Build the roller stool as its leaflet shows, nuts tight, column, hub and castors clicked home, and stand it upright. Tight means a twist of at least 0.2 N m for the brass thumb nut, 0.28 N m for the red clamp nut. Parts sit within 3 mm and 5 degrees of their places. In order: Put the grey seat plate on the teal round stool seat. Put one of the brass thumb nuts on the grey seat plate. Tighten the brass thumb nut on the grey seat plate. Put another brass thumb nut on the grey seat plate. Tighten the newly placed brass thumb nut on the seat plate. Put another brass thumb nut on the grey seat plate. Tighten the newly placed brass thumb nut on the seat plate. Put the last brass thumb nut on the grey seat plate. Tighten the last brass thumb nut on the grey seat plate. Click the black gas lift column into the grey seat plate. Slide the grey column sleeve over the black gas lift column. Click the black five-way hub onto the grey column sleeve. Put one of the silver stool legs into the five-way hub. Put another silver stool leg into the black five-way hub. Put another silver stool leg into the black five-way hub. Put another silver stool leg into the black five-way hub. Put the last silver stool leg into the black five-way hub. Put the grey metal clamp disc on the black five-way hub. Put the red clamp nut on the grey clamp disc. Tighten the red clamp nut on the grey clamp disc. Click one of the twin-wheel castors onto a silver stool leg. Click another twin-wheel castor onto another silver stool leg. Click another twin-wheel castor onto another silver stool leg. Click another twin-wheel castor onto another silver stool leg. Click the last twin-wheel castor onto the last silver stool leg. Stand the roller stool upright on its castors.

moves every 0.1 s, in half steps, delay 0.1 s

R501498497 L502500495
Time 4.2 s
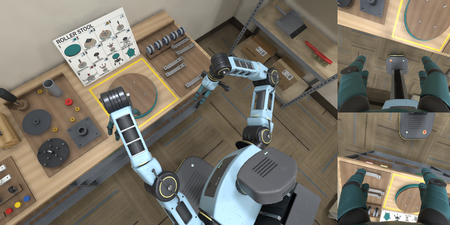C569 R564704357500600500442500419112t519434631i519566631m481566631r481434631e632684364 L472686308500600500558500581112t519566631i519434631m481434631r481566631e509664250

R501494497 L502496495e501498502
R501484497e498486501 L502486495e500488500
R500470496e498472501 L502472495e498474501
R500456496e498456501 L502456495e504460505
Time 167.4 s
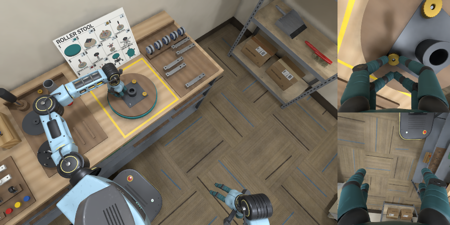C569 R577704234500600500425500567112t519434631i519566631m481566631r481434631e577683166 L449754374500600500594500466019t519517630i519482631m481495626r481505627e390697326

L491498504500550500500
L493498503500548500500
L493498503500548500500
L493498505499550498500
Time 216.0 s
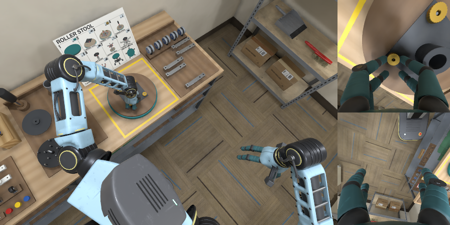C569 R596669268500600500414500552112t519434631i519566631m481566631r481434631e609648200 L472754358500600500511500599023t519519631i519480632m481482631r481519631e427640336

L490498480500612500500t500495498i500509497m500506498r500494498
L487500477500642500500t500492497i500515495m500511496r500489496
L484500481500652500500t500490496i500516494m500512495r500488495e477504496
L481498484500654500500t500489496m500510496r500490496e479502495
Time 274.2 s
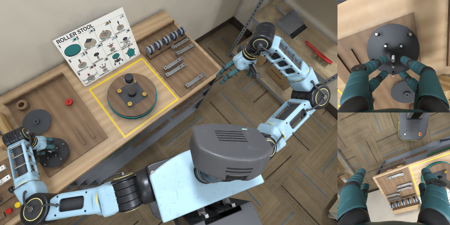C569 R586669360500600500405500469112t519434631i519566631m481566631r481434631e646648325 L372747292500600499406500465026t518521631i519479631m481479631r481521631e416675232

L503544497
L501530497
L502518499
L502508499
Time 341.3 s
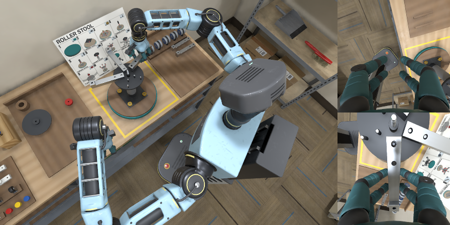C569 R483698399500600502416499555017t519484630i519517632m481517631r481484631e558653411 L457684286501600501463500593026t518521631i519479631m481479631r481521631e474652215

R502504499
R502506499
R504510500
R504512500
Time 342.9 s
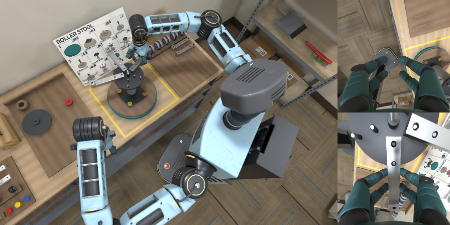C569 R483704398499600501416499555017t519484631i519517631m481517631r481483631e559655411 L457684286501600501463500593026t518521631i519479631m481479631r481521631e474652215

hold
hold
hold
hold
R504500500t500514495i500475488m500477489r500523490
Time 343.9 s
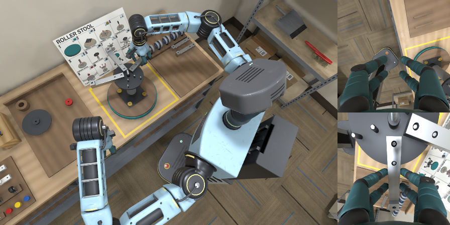C569 R483704398500600502416499555024t519480631i519521632m481521631r481480631e559655411 L457684286501600501463500593026t518521631i519479631m481479631r481521631e474652215

Rt500493500m500506500r500493500
Rt500496500i500504500r500496500
Ri500501500m500501500
hold
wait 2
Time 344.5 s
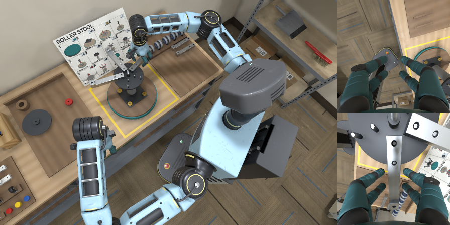C569 R483704399500600502416499555037t519474631i519527631m481526631r481474631e559655411 L457684286501600501463500593026t518521631i519479631m481479631r481521631e474652215

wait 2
R503484501
R506466504500504500500t500497500i500502500m500503500r500497500
R519444516500520500500
R538432530500542500500i500502500
R559428552500570500500
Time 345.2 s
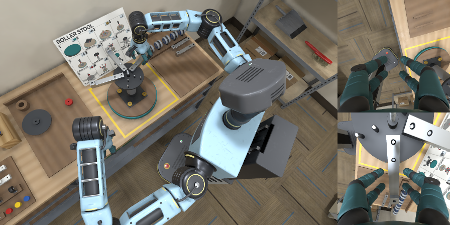C569 R484700399500600502418499557040t519472631i519528631m481528631r481472631e559654411 L457684286501600501463500593026t518521631i519479631m481479631r481521631e474652215

R575436569498592501500
R585456578498606501500
R588478581500612500500
R587506579499612498500
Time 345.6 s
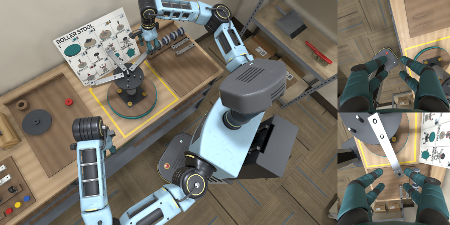C569 R496689411499600501460499592042t519471631i519529631m481529631r481471631e573651417 L457684286501600501463500593026t518521631i519479631m481479631r481521631e474652215

R585530578499612498500
R582558577499612498500
R581576575500612500500e580528511
R581588574500614500500e574526507
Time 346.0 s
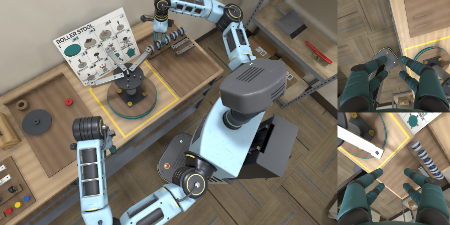C569 R510695425500600500525500597042t519471631i519529631m481529631r481471631e587655420 L457684286501600501463500593026t518521631i519479631m481479631r481521631e474652215

R581594574500614500500
R580596572500612500500
R580598572500612500500
R578598572502612499500
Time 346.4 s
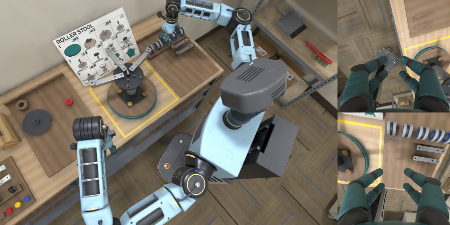C569 R521708436500600499574500567042t519471631i519529631m481529631r481471631e596658420 L457684286501600501463500593026t518521631i519479631m481479631r481521631e474652215

R580598572502612499500
R581598574502612499500
R580596572502612499500
R578596572502614499500
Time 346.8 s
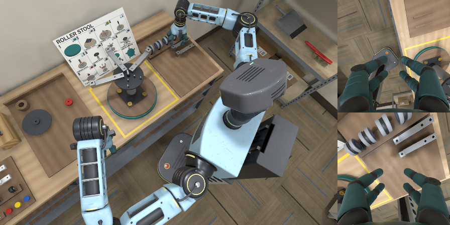C569 R536727450500600499600500500042t519471631i519529631m481529631r481471631e606663419 L457684286501600501463500593026t518521631i519479631m481479631r481521631e474652215

R578596572502612499500
R575596571503610501500
R571594565503602501500
R553580546503574501500
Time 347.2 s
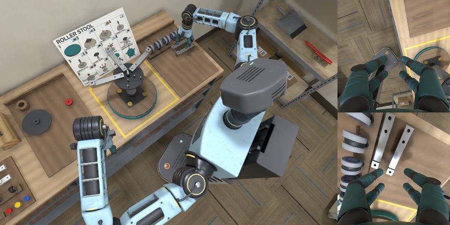C569 R547742461500600499584499446042t519471631i519529631m481529631r481471631e607666419 L457684286501600501463500593026t518521631i519479631m481479631r481521631e474652215

R532560526502544499500e480514504
R513534510e484504502
hold
hold
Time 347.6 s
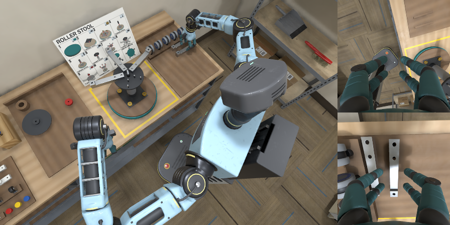C569 R554754468500600499561499420042t519471631i519529631m481529631r481471631e604668419 L457684286500600500463500593026t518521631i519479631m481479631r481521631e474652215

hold
hold
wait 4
R499498496
hold
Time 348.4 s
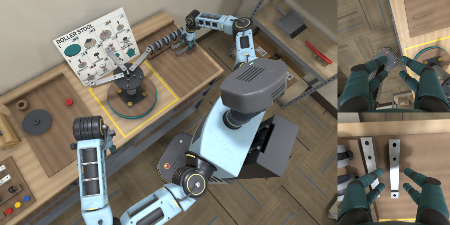C569 R554754468500600500561500420042t519471631i519529631m481529631r481471631e604668419 L457684286501600500463500593026t518521631i519479631m481479631r481521631e474652215

R499498496
hold
hold
hold
R503514497
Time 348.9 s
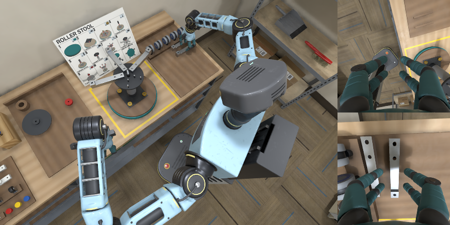C569 R553754468500600500561500421042t519471631i519529631m481529631r481471631e604668419 L457684286501600500463500593026t518521631i519479631m481479631r481521631e474652215

R505530496
R505542496
R505544496
R503534497503500501500
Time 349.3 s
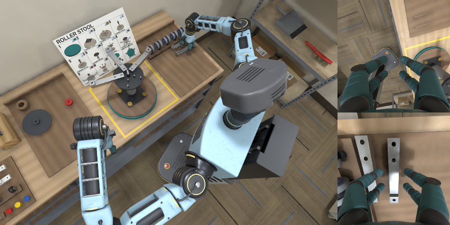C569 R554760468500600499561500421042t519471631i519529631m481529631r481471631e602670419 L457684286501600501463500593026t518521631i519479631m481479631r481521631e474652215

R501524497
R501512497
hold
hold
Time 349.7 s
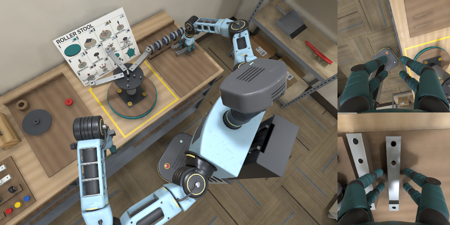C569 R554763467500600500561500421042t519471631i519529631m481529631r481471631e602672419 L457684286501600500463500593026t518521631i519479631m481479631r481521631e474652215

Rt500506500i500494500m500494500r500506500
Rt500512500i500488500m500488500r500512500
Rt500512500i500488500m500488500r500513500
Rt500512500i500488500m500488500r500513500
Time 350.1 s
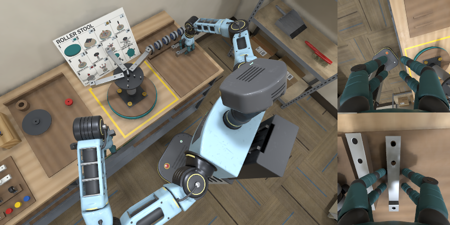C569 R554764467500600501561501421023t519480631i519520631m481520631r481480631e602672419 L457684286501600500463500593026t518521631i519479631m481479631r481521631e474652215

Rt500502500i500496499m500496499r500504499
Rt500509496i500484493m500485494r500515493
Rt500517491i500473485m500473486r500527485
Rt500521489i500468482m500469482r500532482
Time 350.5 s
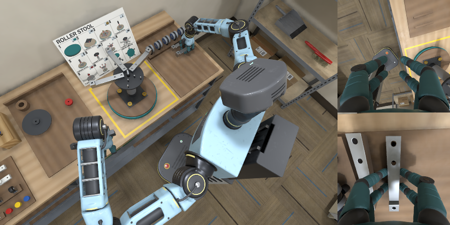C569 R554764467500600501561501421019t519483631i519518631m481518631r481483631e602672419 L457684286501600500463500593026t518521631i519479631m481479631r481521631e474652215

Rt500520490i500469483m500470483r500530483
Rt500519491
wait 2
R499480492500498500500
R493466481500496500500
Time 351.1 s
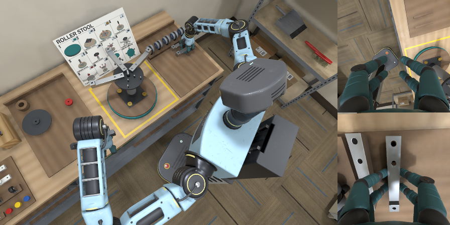C569 R554764467500600500561500421017t519483630i519517631m481517631r481483631e602671419 L457684286501600500463500593026t518521631i519479631m481479631r481521631e474652215

R474460446500490500500
R456460410500484500500
R442450385500478500500
R436434377498474501500
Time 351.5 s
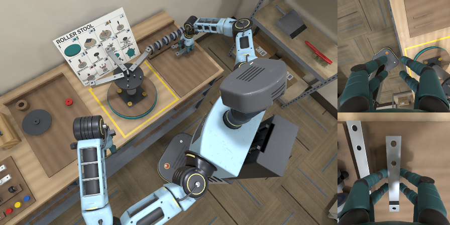C569 R550758460500600501565501424017t519483630i519517631m481517631r481483631e606669419 L458684286501600500463500593026t518521631i519479631m481479631r481521631e474652215

R434420376498472501500
R434410378497472499500
R433406378497472499500
R435404379497472499500
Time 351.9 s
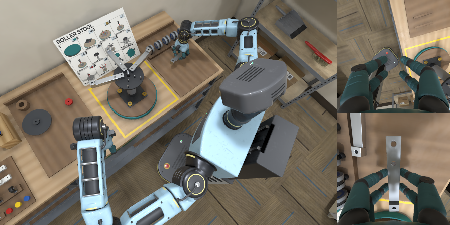C569 R538745438500600501577501436017t519483630i519517631m481517631r481483631e609665419 L457684286501600500463500593026t518521631i519479631m481479631r481521631e474652215

R433402380497472499500e461478511
R435402379499472498500e448478510
R435402379499472498500
R435404379499472498500
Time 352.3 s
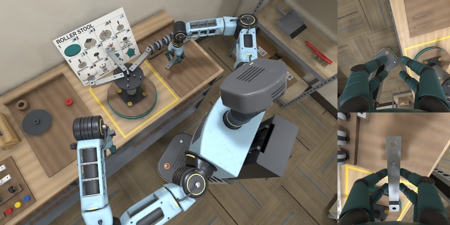C569 R527729418500600501586501449017t519483630i519517631m481517631r481483631e601662420 L457684286501600500463500593026t518521631i519479631m481479631r481521631e474652215

R433404380497472499500
R433404378498472501500
R433404378498472501500e394466493
R433408378497472499500e388458484
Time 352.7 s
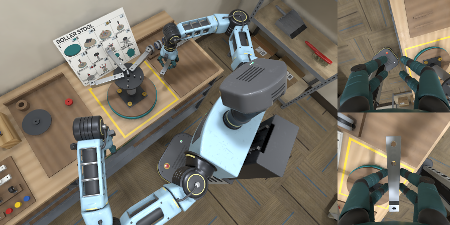C569 R516713398500600501593500463017t519483630i519517631m481517631r481483631e586658420 L457684286501600500463500593026t518521631i519479631m481479631r481521631e474652215

R428414382497472499500
R420424385499472498500
R409436390500472500500
R402450393498472501500
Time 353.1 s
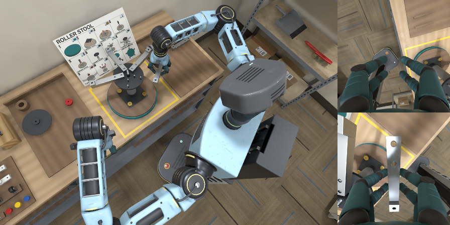C569 R505700381501600501597500477017t519483630i519517631m481517631r481483631e571653417 L457684286500600500463500593026t518521631i519479631m481479631r481521631e474652215

R392462394498472501500
R383474400499472503500
R378488404499472503500
R384500413499474503500
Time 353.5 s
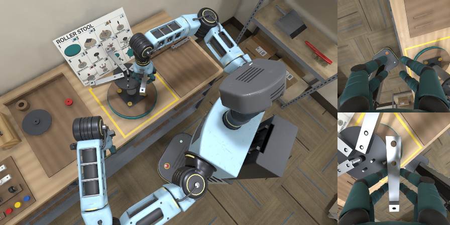C569 R484693361502600501600498495017t519483630i519517631m481517631r481483631e545648400 L457684286500600500463500593026t518521631i519479631m481479631r481521631e474652215

R416514439499482503500
R452524465
R482520488500496504500
hold
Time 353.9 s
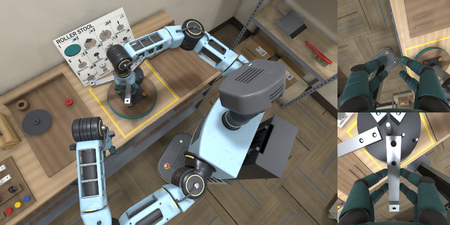C569 R471695351502600500600498504017t519483630i519517631m481517631r481483631e536649389 L457685286501600501463500593026t518521631i519479631m481479631r481521631e474652215

hold
hold
hold
hold
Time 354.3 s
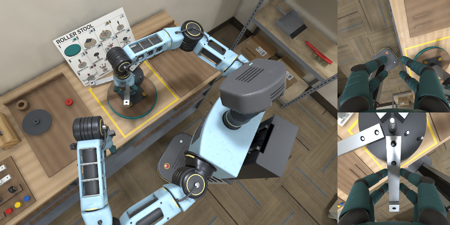C569 R470696351501600500600499505017t519483630i519517631m481517631r481483631e536650389 L457684286501600501463500593026t518521631i519479631m481479631r481521631e474652215

hold
hold
hold
Rt500518492m500470483
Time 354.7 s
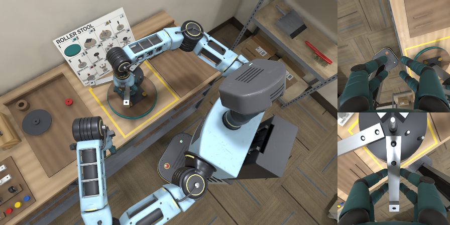C569 R470696351500600500600500505017t519483630i519517631m481517631r481483631e536650389 L457684286501600501463500593026t518521631i519479631m481479631r481521631e474652215

R504498500
R507500502
hold
hold
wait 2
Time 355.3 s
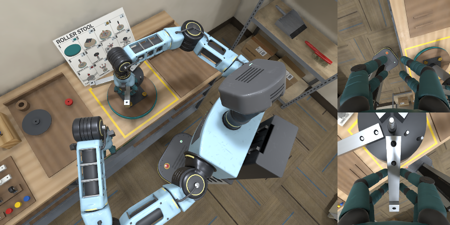C569 R470697351500600500600500505017t519483630i519517631m481517631r481483631e536650390 L457684286501600501463500593026t518521631i519479631m481479631r481521631e474652215

R503498501
R503500501
R503504501
R500508500
R500508500
hold
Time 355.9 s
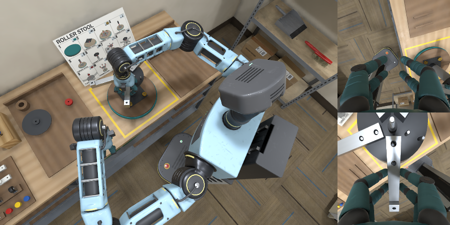C569 R470698351500600500600500505017t519483630i519517631m481517631r481483631e536650389 L457684286501600501463500593026t518521631i519479631m481479631r481521631e474652215

R503502501
R504502500
R504504500
R504508500
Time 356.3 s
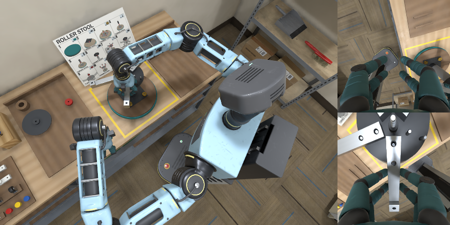C569 R470699351500600500600500505017t519483630i519517631m481517631r481483631e536651389 L457684286501600501463500593026t518521631i519479631m481479631r481521631e474652215

R503510501
R503512501
R503512503
R503514503
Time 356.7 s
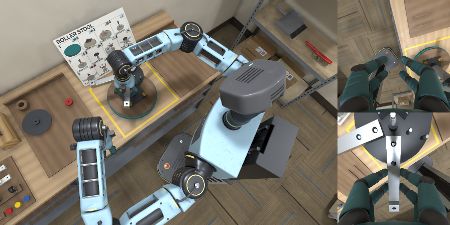C569 R470701351500600500600500505017t519483630i519517631m481517631r481483631e536652389 L457684286501600501463500593026t518521631i519479631m481479631r481521631e474652215

R503514503
R503514503
R503514503
R503512503
